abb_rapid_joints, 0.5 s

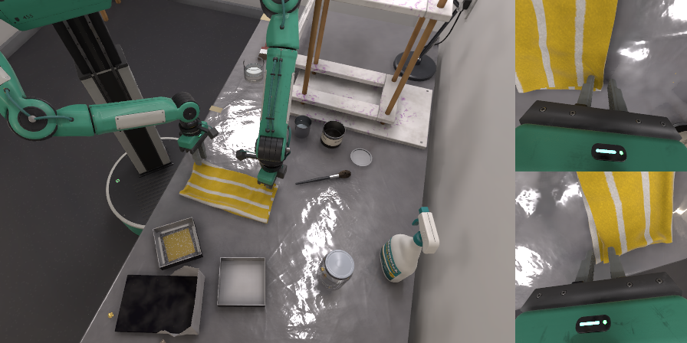R joints 43 -11 -102 68 -149 76 52, 399 197 27, 25 -2 -97, 65 -74 18, 24. L joints 67 40 -118 68 85 -48 -102, 581 373 21, -4 5 -100, -67 74 6, 24. Torso joints 931. Camera 1034 119 948, -47 21 -86, 43 90 -1
T_ROB_R: MoveAbsJ [43.0,-11.2,-101.9,67.8,-148.5,76.0,52.1], vmax, fine, tool0;
T_ROB_R: g_MoveTo 23.8;
T_ROB_L: MoveAbsJ [66.8,39.5,-117.5,68.1,85.2,-47.8,-102.4], vmax, fine, tool0;
T_ROB_L: g_MoveTo 24.2;
Set_torso [930.9];

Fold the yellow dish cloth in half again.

T_ROB_R: MoveAbsJ [44.1,-10.7,-101.0,71.0,-147.8,78.7,53.0], vmax, fine, tool0;
T_ROB_L: MoveAbsJ [69.6,40.3,-118.8,70.7,85.5,-50.5,-100.7], vmax, fine, tool0;
